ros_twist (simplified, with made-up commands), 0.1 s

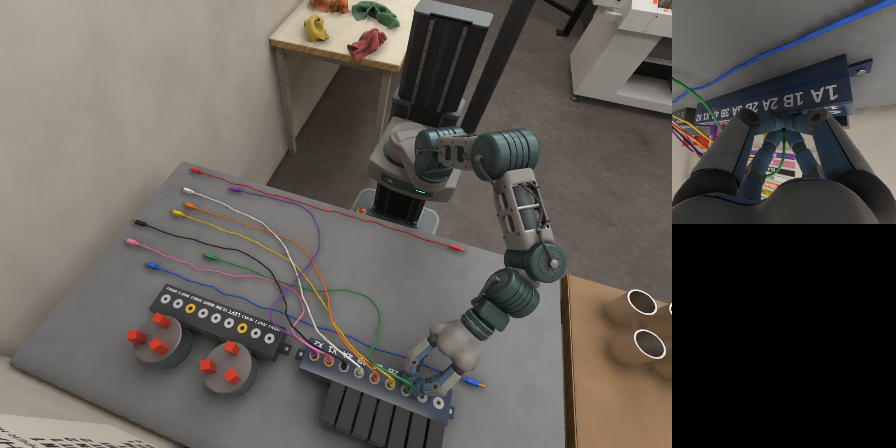R 756 232 70, 70 -36 -61, 71 43 56, 7, tips 0 -11 157, 11 0 157, 0 14 158, -14 0 158. Base. Camera 929 117 806, -52 -22 -83, -42 91 2

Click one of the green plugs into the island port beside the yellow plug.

twist: {linear: {x: -0.003, y: 0.003, z: 0.020}, angular: {x: 0.44, y: 0.88, z: -0.01}}
gripper: {position: 0.000}
thumb: {thumb_x: 0.000, thumb_y: 0.000, thumb_z: 0.000}
index: {index_x: 0.000, index_y: 0.000, index_z: 0.000}
middle: {middle_x: 0.000, middle_y: 0.000, middle_z: 0.000}
ring: {ring_x: 0.000, ring_y: 0.000, ring_z: 0.000}
cmd_vel: {linear: {x: 0.002, y: 0.000}, angular: {z: -0.01}}
